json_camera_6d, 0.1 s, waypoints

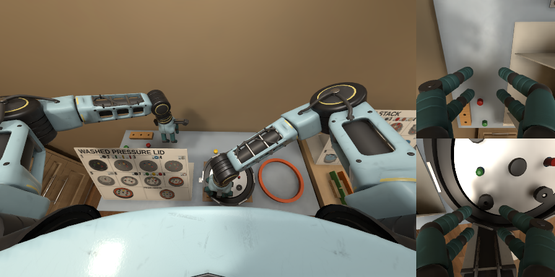R 42 214 582, -2 57 82, 99 14 -8, 36, tips 19 -26 131, 19 26 131, -19 26 131, -19 -26 131. L -171 -12 665, 0 49 87, -3 87 -49, 34, tips 18 25 131, 19 -25 131, -19 -25 131, -19 25 131. Base. Head 0 60. Camera 729, 0 -49 -87
{"right": {"position": [0.042, 0.214, 0.582], "rotation": [0.161, -0.808, 0.567, 0.987, 0.144, -0.075], "gripper": 0.036, "thumb": [0.019, -0.026, 0.131], "index": [0.019, 0.026, 0.131], "middle": [-0.019, 0.026, 0.131], "ring": [-0.019, -0.026, 0.131]}, "left": {"position": [-0.171, -0.012, 0.665], "rotation": [1.000, 0.027, -0.011, -0.029, 0.870, -0.493], "gripper": 0.034, "thumb": [0.018, 0.025, 0.131], "index": [0.019, -0.025, 0.131], "middle": [-0.019, -0.025, 0.131], "ring": [-0.019, 0.025, 0.131]}, "base": [0.000, 0.000, 0.000], "head": [-0.001, 1.052]}

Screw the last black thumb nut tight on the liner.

{"right": {"position": [0.044, 0.216, 0.583], "rotation": [0.060, -0.823, 0.565, 0.998, 0.052, -0.030], "gripper": 0.035, "thumb": [0.019, -0.026, 0.131], "index": [0.019, 0.026, 0.131], "middle": [-0.019, 0.026, 0.131], "ring": [-0.019, -0.025, 0.131]}, "left": {"position": [-0.171, -0.012, 0.666], "rotation": [1.000, 0.027, -0.011, -0.029, 0.870, -0.493], "gripper": 0.035, "thumb": [0.018, 0.026, 0.131], "index": [0.019, -0.025, 0.131], "middle": [-0.019, -0.024, 0.131], "ring": [-0.019, 0.025, 0.131]}, "base": [0.000, 0.000, 0.001], "head": [0.002, 1.045]}
